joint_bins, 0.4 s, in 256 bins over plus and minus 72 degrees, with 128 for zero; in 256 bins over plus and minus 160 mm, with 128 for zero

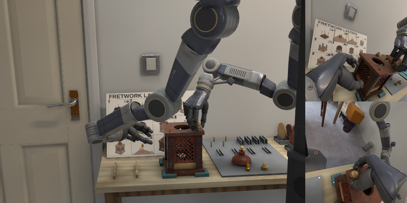R joints 12 25 -42 85 52 -92 -71, 390 9 186, 1 0 -100, -29 96 -1, 34, tips 15 22 125, 24 71 125, 7 71 125, -10 41 66, -22 39 59. L joints 22 38 8 23 65 -93 -60, 502 165 144, -35 -80 -49, -84 51 -22, 51, tips 15 -14 125, 24 -80 126, 6 -80 126, -10 -40 66, -21 -39 59. Torso joints 772. Base. Camera -661 887 581, 82 -53 -21, -54 -84 -3

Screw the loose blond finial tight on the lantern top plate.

121 141 125 112 140 117 101 91 128 128 128 128 128 128 128 128 128 128 128 128 128 128 128 128 128 128 129 128 128 128 136 128 128 128 128 128 128 128 128 128 128 128 128 128 128 128 128 128 128 128
